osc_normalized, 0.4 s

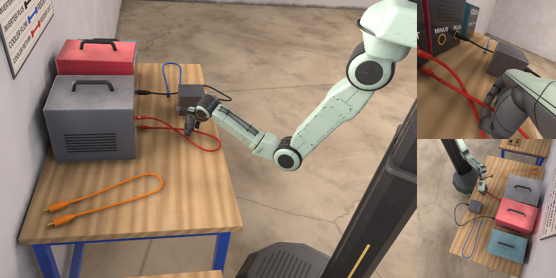R 681 -31 818, 21 13 -97, 52 -85 0, 0, tips 23 43 129, 25 66 131, 8 52 87, -13 48 77. Base. Camera 38 995 1725, 36 -70 -61, -85 -52 8

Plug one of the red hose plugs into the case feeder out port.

[-0.044, 0.038, 0.019, 0.000, 0.001, 0.119, 1.00, 0.000, 0.006, -0.002, 0.001, -0.006, -0.002, 0.000, 0.003, -0.030, 0.000, 0.000, -0.023, 0.000, 0.000, 0.000]
